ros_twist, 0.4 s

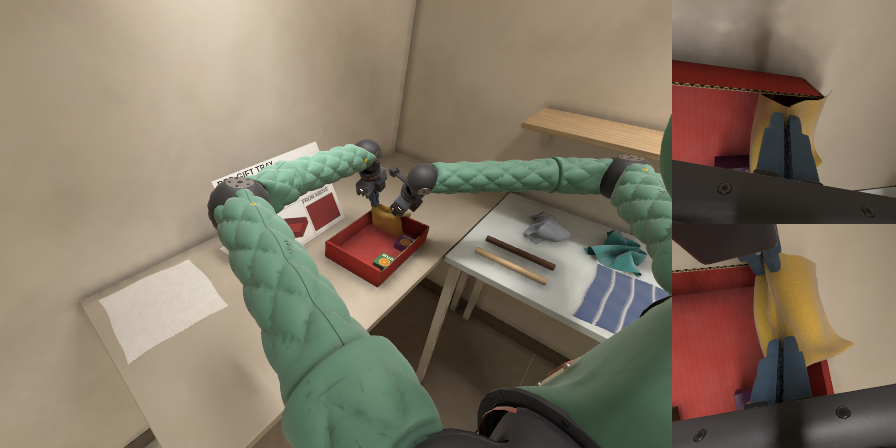R 822 -238 108, 53 -6 -85, 41 -86 31, 2. L 900 -202 106, 9 -30 -95, 40 -86 31, 3. Base. Camera 79 349 701, 73 -36 -58, -42 -91 3

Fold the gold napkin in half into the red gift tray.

right_twist: {linear: {x: -0.059, y: 0.079, z: -0.097}, angular: {x: 0.00, y: 0.00, z: 0.00}}
right_gripper: {position: 0.002}
left_twist: {linear: {x: -0.057, y: 0.080, z: -0.097}, angular: {x: 0.00, y: 0.00, z: 0.00}}
left_gripper: {position: 0.002}
cmd_vel: {linear: {x: 0.000, y: 0.000}, angular: {z: 0.000}}
